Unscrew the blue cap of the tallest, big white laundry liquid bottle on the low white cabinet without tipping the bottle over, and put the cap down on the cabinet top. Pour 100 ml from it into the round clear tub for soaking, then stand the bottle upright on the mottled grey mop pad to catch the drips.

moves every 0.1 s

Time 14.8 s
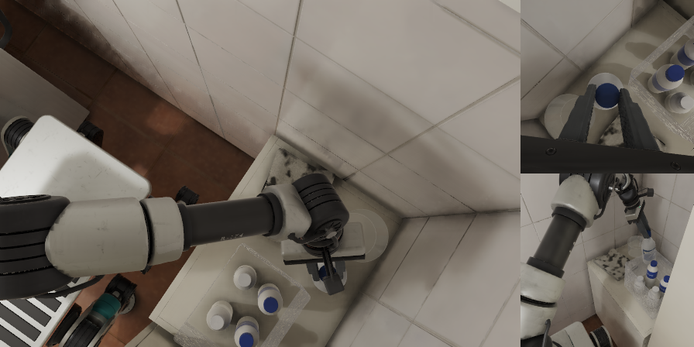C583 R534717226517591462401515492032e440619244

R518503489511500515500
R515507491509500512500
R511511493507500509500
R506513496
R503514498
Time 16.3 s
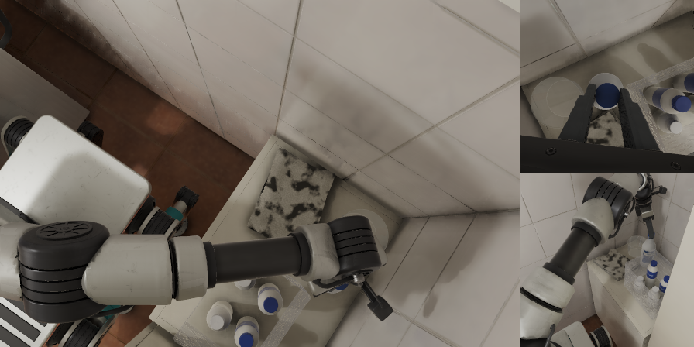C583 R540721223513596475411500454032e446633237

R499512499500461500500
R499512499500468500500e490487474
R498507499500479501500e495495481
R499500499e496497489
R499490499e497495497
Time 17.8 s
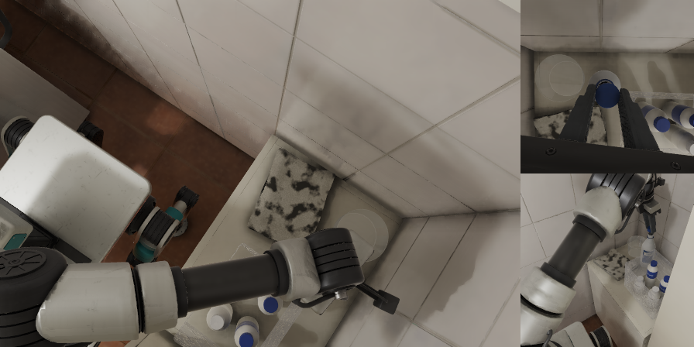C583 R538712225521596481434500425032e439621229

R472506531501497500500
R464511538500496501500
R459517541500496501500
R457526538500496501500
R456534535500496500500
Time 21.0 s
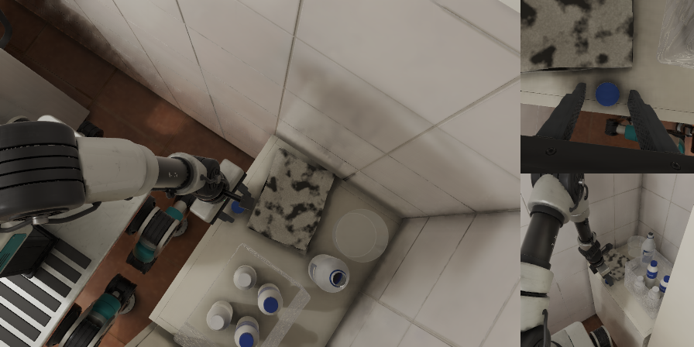C583 R489770261523596485444500417060e440620263

R503457498498501499500
R506455496497503499534
R513457493493506498500
R520461490490510496500
R526465488487512495500e494495512
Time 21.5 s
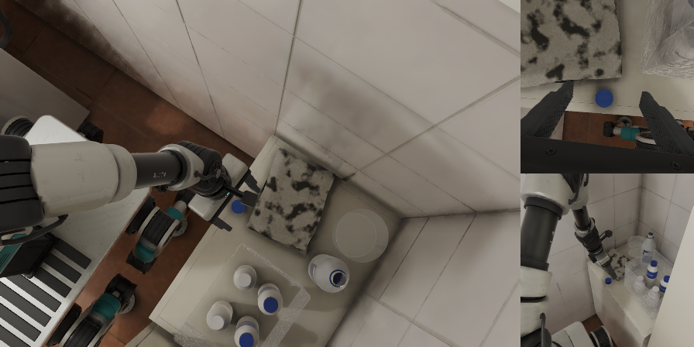C583 R493752259524594478439497421094e433610258

R530468487486514493500
R532472486485514491500
R533475486485513490500
R532479486484511488500
R533482486484509486500
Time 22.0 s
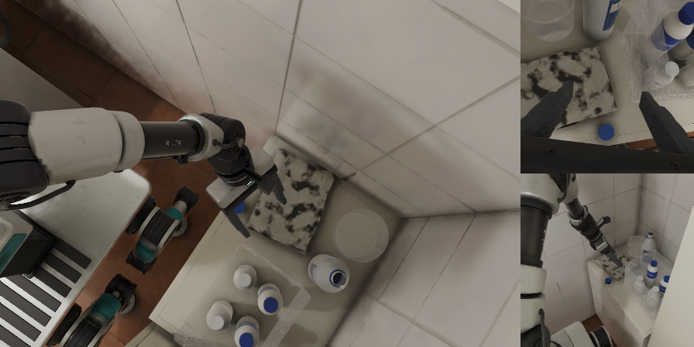C583 R505740253528584454424490435094e433612267

R533485486484508484500
R534487485484507483500
R536491480484506483500
R538495475484505483500
R539501470484504484500
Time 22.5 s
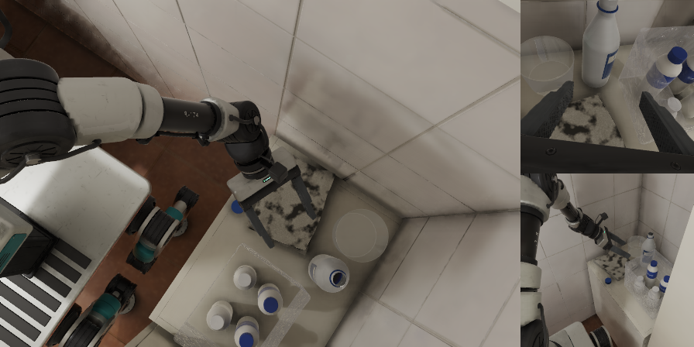C583 R520736246539564434416495445094e436624280

R538505468486503486500e516547513
R530506473489502489500e514540506
R521505480492501492500
R511503489
hold
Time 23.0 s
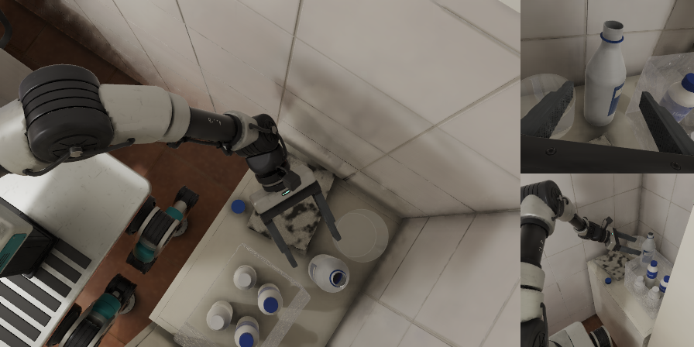C583 R531737236545546424414499449094e441639283

hold
hold
hold
R504503495
R508506490
R514512480500500499500
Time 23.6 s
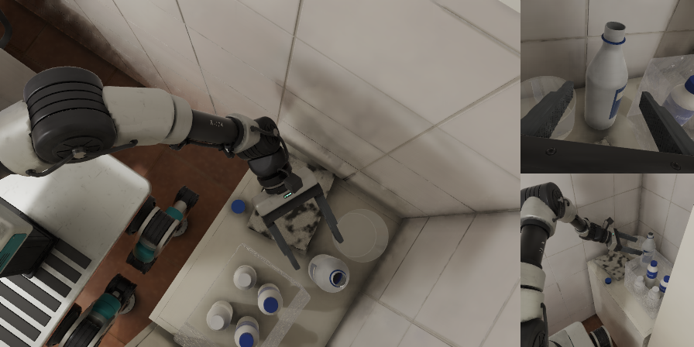C583 R533738234546546424414500449094e442640283

R518517473
R520520468
R521521467
R519518469
R516516474
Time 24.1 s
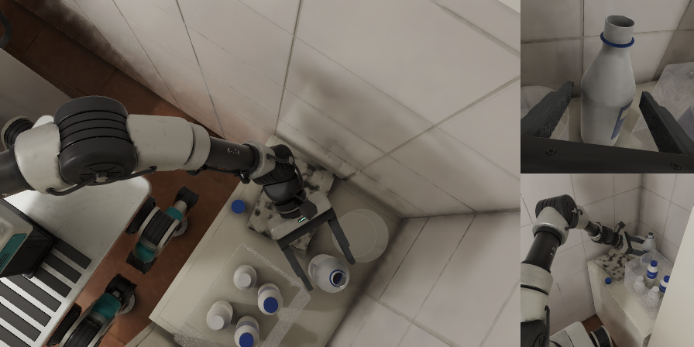C583 R540746222546545423414500449094e447650276

R512511481
R508507487
hold
R502502497
hold
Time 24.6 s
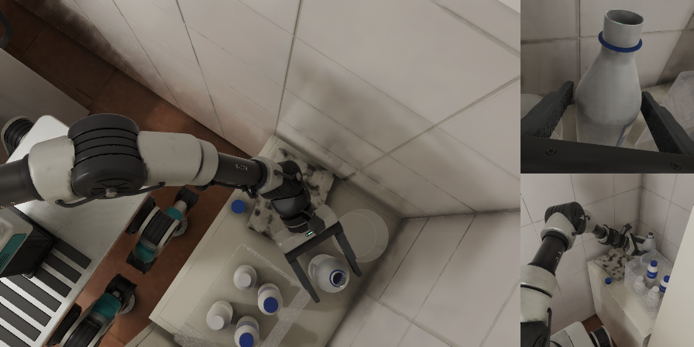C583 R544749217546545424414500449094e448655273

hold
hold
R500500500500500500471
hold
hold
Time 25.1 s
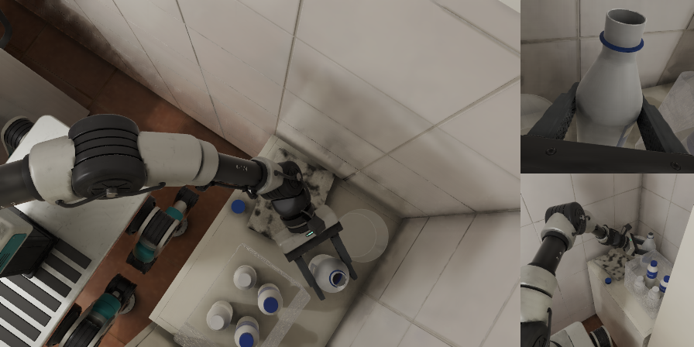C583 R544749217546545424414500449071e448655272

hold
hold
R500500500500500500492
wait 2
R502495500499499500500
R504490499498498501500
R508481499496495503500
R511476499494492505500
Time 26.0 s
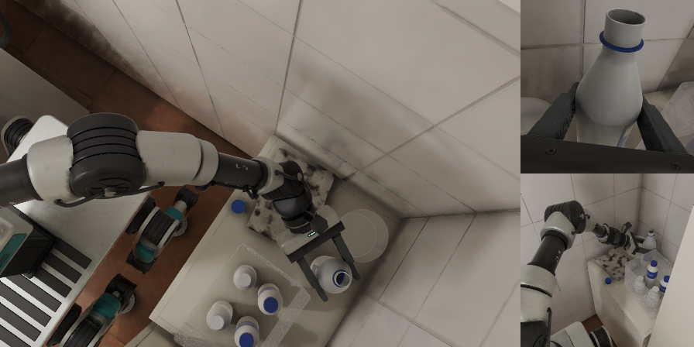C583 R546746216548544424416497446071e448654273

R512477499492489507500
R512483500489486509500
R511488500488484510500
R511491500487483511500e498493502
R511492501487483512500
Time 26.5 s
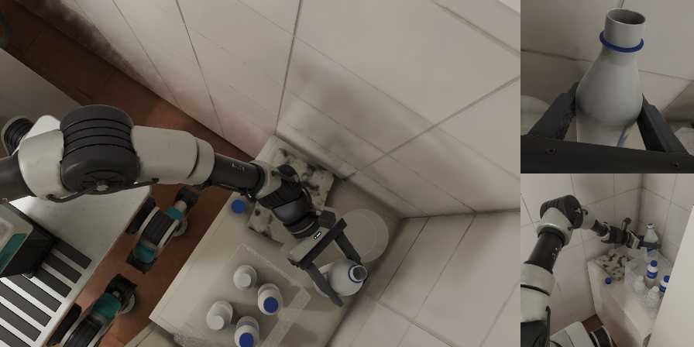C583 R550740216557540428431477432071e447650274

R511493501487483512500
R510494501487484513500
R508496501487484513500
R505498499487485514500
R501501498487487515500
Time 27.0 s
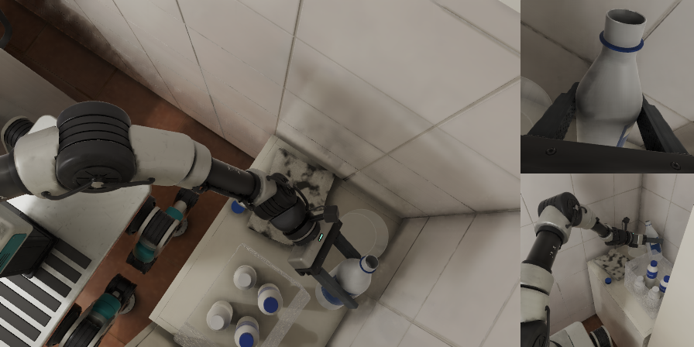C583 R554738216566539435454452425071e447648275

R498502497486488516500
R496504498486489517500
R495504497486490518500
R495505497486490518500
R495505497486490518500
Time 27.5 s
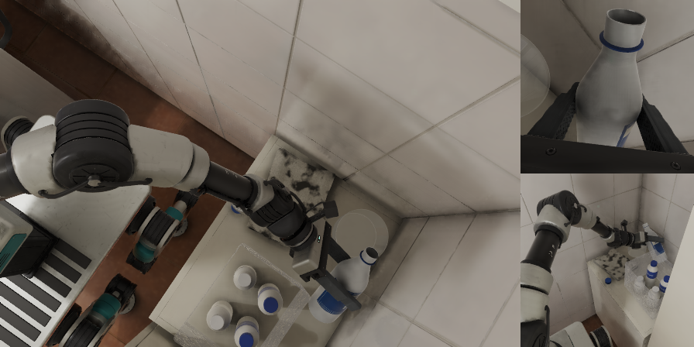C583 R552740215566542438480430432071e447647275

R495506496485491517500
R495507496484493516500
R495508495483496514500
R496508495481498513500
R497508495481499511500
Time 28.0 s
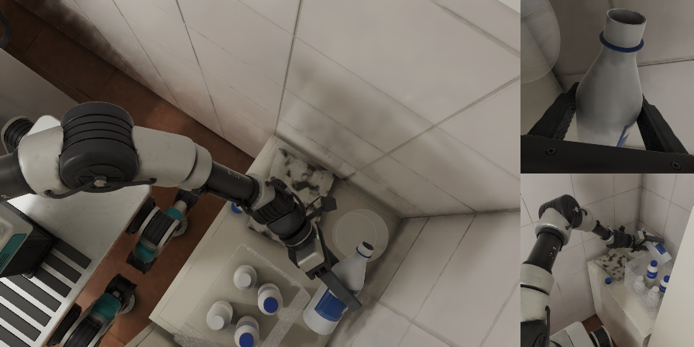C583 R551743213561541432502414450071e447650275

R498506496484499509500
R498505497488500506500
R498502499493500504500
hold
hold
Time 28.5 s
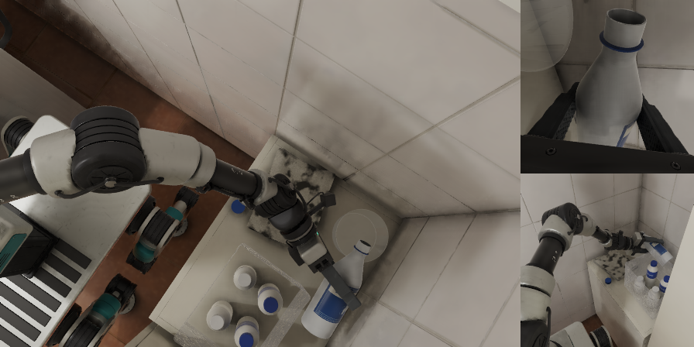C583 R550745212559536428509408462071e448657275

R500499500
hold
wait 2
R500499500497500501500
R500498499494500503500
R499498498490500506500
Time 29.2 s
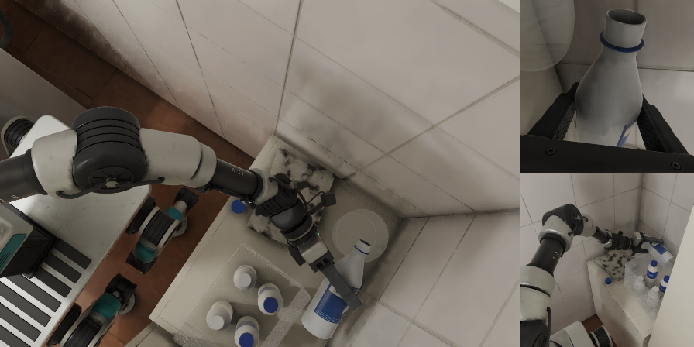C583 R550745212558534426510407465071e448657275

R499496498486500508500
R499494498484500509500
R499492499483500509500
R499489499484500508500
R500488500486500507500
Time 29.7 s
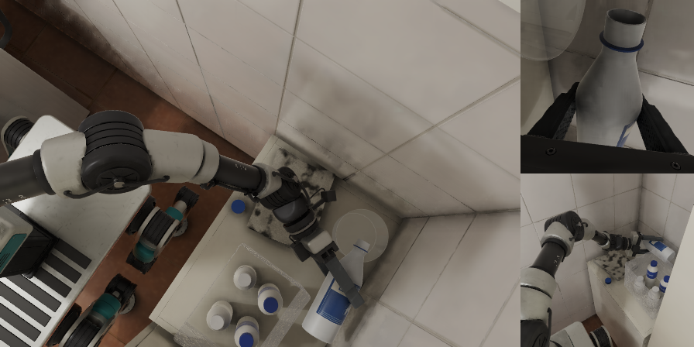C583 R550742211555524420522403486071e448664276

R500489500489500506500
R501492501492500504500
hold
R500498501
hold
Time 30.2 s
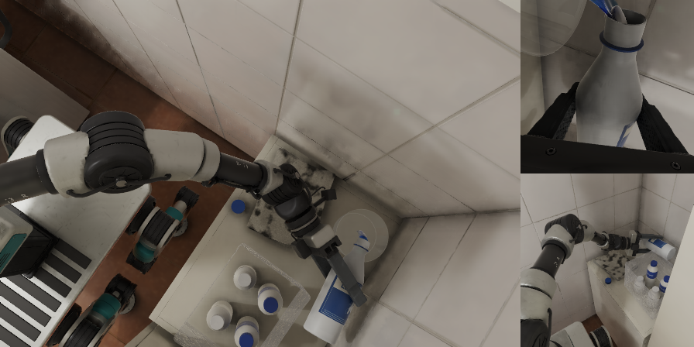C583 R550740212554519418526404494071e448666276

hold
hold
hold
hold
hold
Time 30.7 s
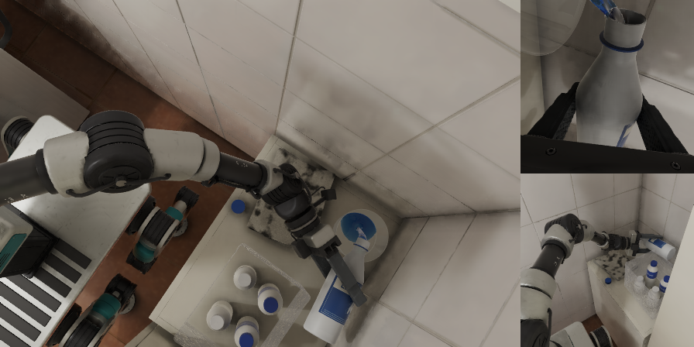C583 R550740212554519418526404494071e448666276

hold
hold
hold
hold
hold
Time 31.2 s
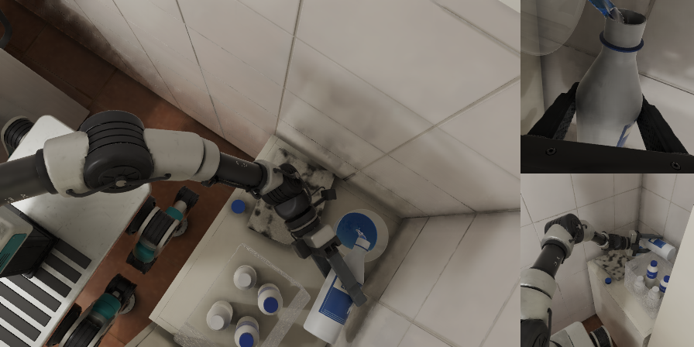C583 R550740212554519418526404494071e448666276

hold
hold
hold
hold
hold
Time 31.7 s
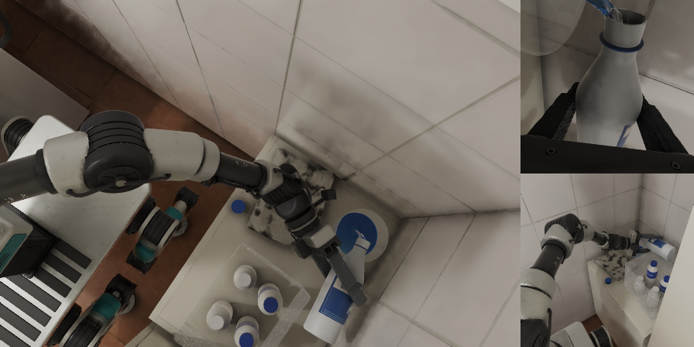C583 R550740212554519418526404494071e448666276

hold
hold
hold
hold
hold
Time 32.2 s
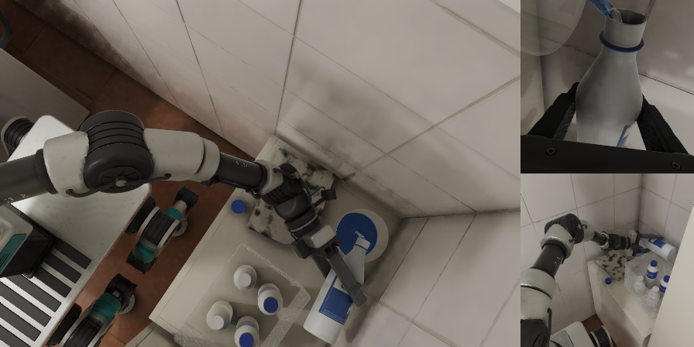C583 R550740212554519418526404494071e448666276

hold
hold
hold
hold
hold
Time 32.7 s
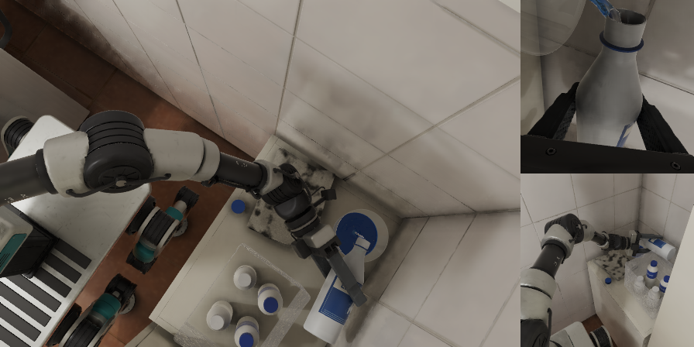C583 R550740212554519418526404494071e448666276

hold
hold
hold
R500499499499499501500
hold
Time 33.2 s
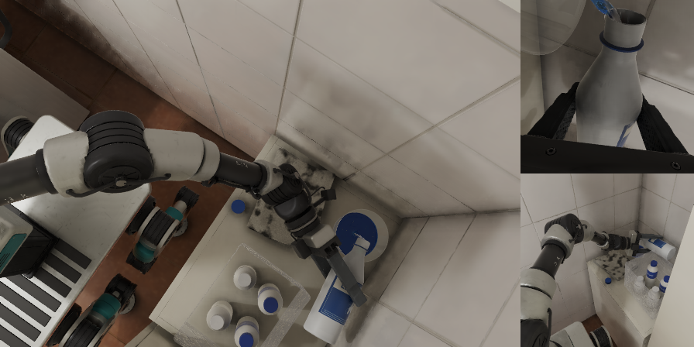C583 R550740211554519418527404495071e448666276

hold
R500499500500500500500
R500500500501500499500
R500501500505500497500
R500501501510500495500
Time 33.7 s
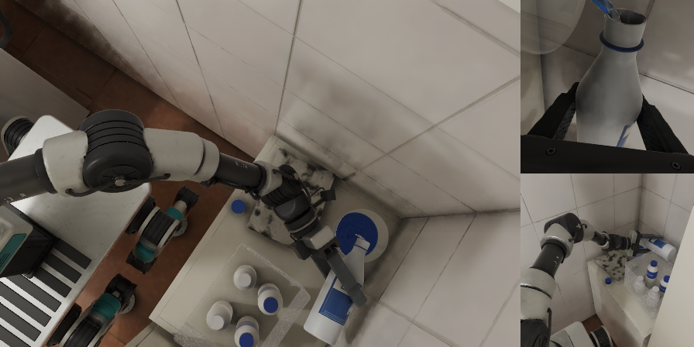C583 R550740211555521419525403492071e448665276

R500501501515500492500
R500502502519500491500e500473497
R500502502520501490500
R501500503521501489500
R502496506521500489500
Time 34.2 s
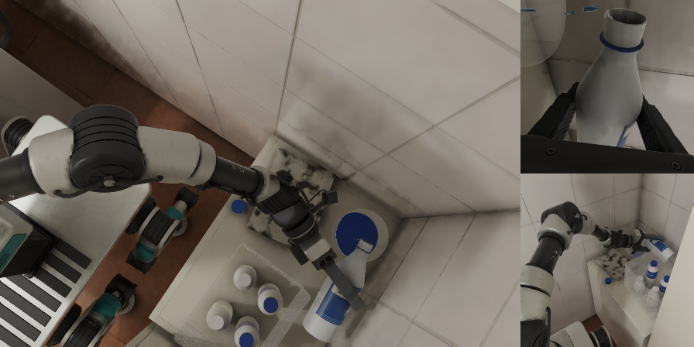C583 R550741212558534426511407466071e448656276

R504492508521500489500
R505487510520500490500
R506484512520500490500
R506482513520500489500e495470496
R507482514520500489500
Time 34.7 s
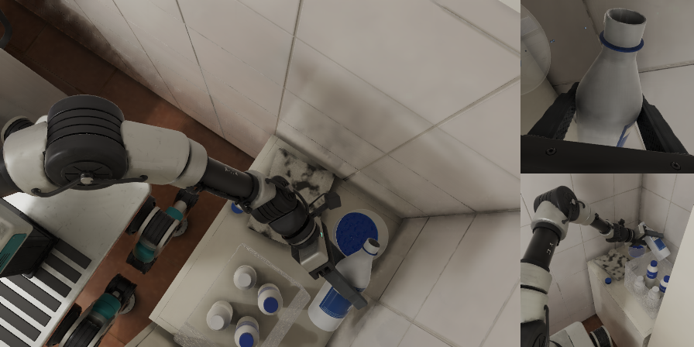C583 R553736217565545438497420439071e446643275

R507482517520501489500
R507482519519502488500
R507482522519503488500
R508482524519503487500
R507482525519504487500
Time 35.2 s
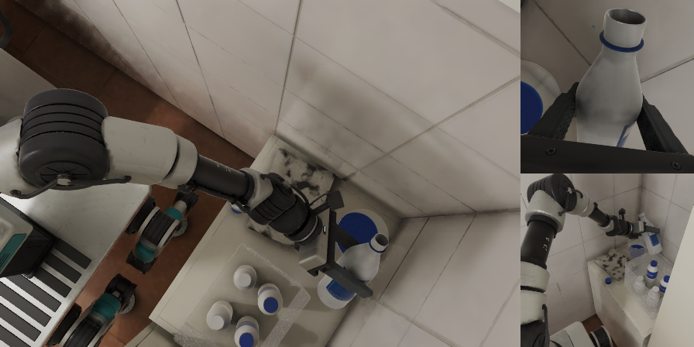C583 R556728225571549450483443420071e443634274

R505482526519504487500
R499485527518505487500
R491488528518505487500
R483491529518506488500
R476494531518507488500
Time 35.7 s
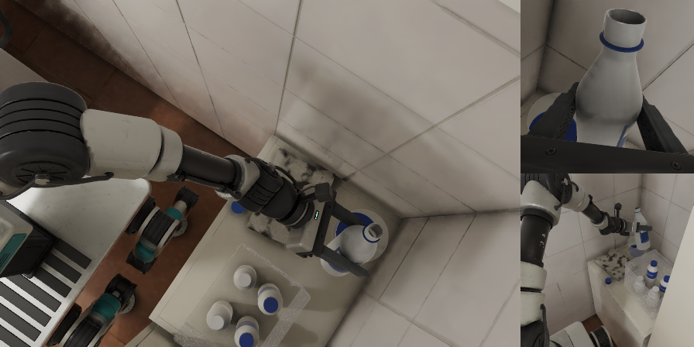C583 R553723237577547457468470410071e440626274

R470500532517508489500
R464507532515508490500
R459516532513507492500e493492507
R455524531511507493500
R457531530508506495500
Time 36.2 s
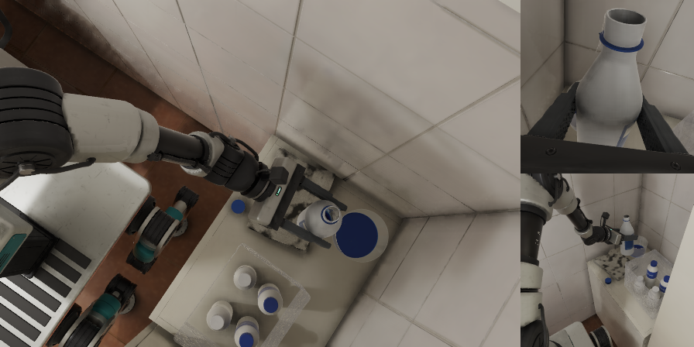C583 R538728250579545459456494410071e436621276

R461535527506505497500
R471538521
R479538515
R488533509
R494526505501500500500
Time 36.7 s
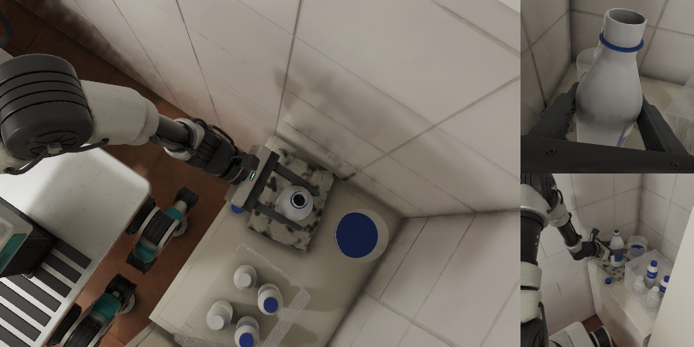C583 R527743257578546458453498412071e438629283

R498517503
R499511501
R499506500
R499503500
hold
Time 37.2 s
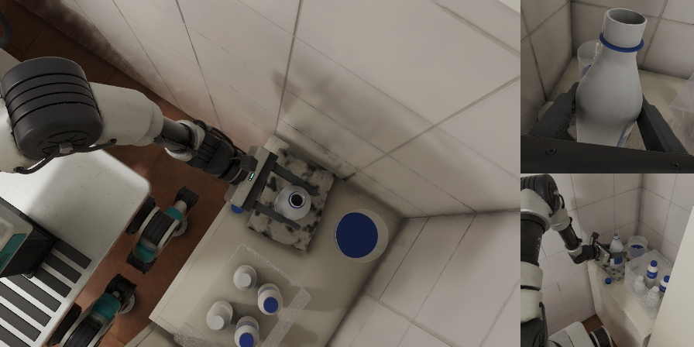C583 R527747258579546458453500412071e439633284

hold
hold
R500501500500500500529
hold
hold
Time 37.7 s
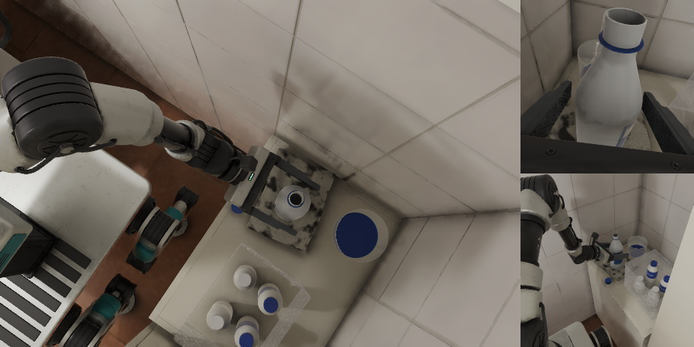C583 R527747258579545458453499412100e439633284

hold
R499499500
R496497502
R491494505
R482490510
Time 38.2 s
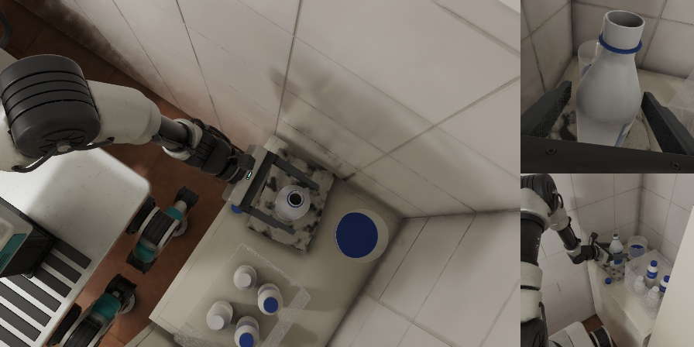C583 R526746259579546458453499412100e438632284

R473485514
R465480518e483475508
R461477520
R462477520
R465479519
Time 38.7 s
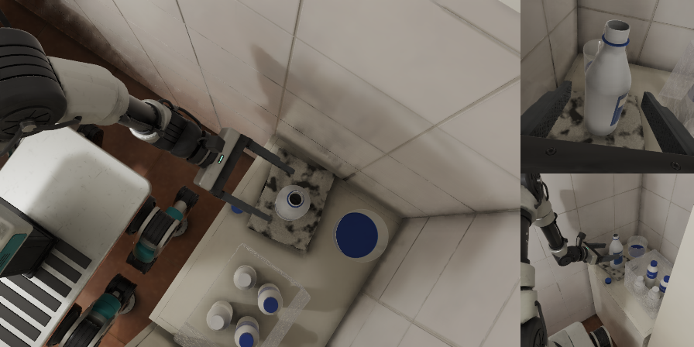C583 R511738267579546459454500411100e432622288

R472484515
R480489510
R489494505
hold
hold
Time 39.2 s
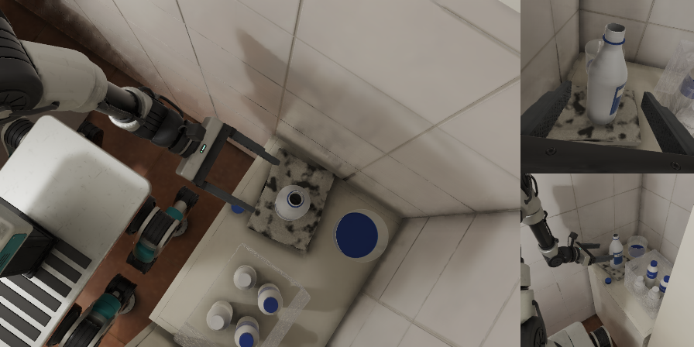C583 R505734270579546458453500412100e427617290

hold
hold
hold
R500500500
hold
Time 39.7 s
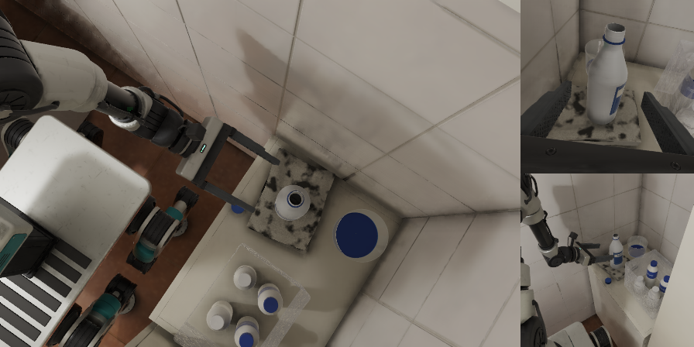C583 R505734270579546458453500412100e427617290

hold
hold
hold
hold
hold
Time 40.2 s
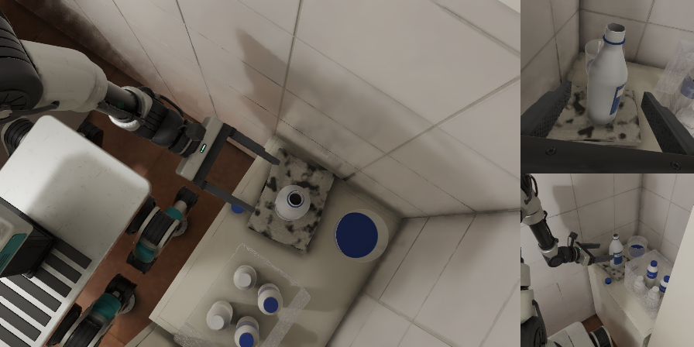C583 R505734270579546458453500412100e427617290

hold
hold
hold
hold
hold
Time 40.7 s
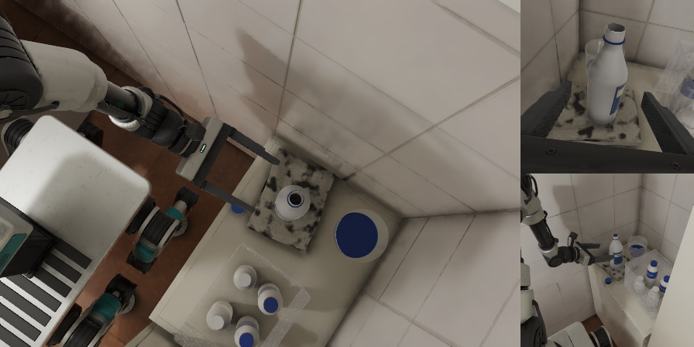C583 R505734270579546458453500412100e427617290

done
